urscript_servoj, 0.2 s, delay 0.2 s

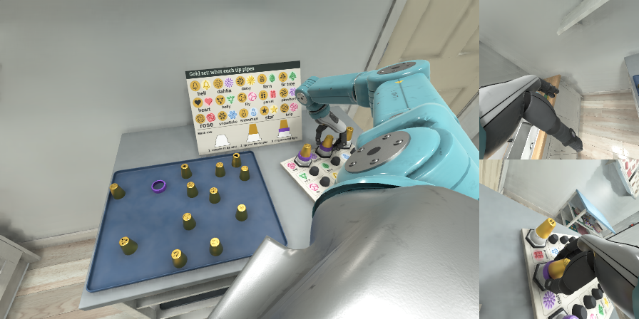R joints 41 83 -65 61 76 -90 142, 213 -718 882, 0 0 -100, -95 -30 0, 38, tips 16 19 124, 22 72 125, 4 71 126. L joints 124 26 -53 65 67 -115 31, 520 226 1426, 0 0 -100, -100 0 0, 96, tips 15 12 123, 21 -106 124, 4 -106 125. Torso joints 348. Base. Head -52 46. Camera 104 -63 1405, 43 -55 -72, -79 -62 0
servoj([0.7115, 1.4506, -1.1319, 1.0563, 1.3180, -1.5793, 2.4802]) # right
rq_move(154) # right
set_thumb([0.016, 0.019, 0.124]) # right
set_index([0.022, 0.072, 0.125]) # right
set_middle([0.004, 0.071, 0.126]) # right
servoj([2.1565, 0.4482, -0.9299, 1.1270, 1.1673, -2.0122, 0.5409]) # left
rq_move(0) # left
set_thumb([0.015, 0.012, 0.123]) # left
set_index([0.021, -0.106, 0.124]) # left
set_middle([0.004, -0.106, 0.125]) # left
set_torso([0.348])
set_base([0.000, 0.000, 0.0000])
set_head([-0.9073, 0.8032])

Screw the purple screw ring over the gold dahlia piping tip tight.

servoj([0.7112, 1.4471, -1.1312, 1.0514, 1.3185, -1.5792, 2.4901]) # right
rq_move(162) # right
set_thumb([0.016, 0.018, 0.124]) # right
set_index([0.022, 0.073, 0.125]) # right
set_middle([0.004, 0.072, 0.126]) # right
servoj([2.1568, 0.4473, -0.9302, 1.1259, 1.1671, -2.0121, 0.5408]) # left
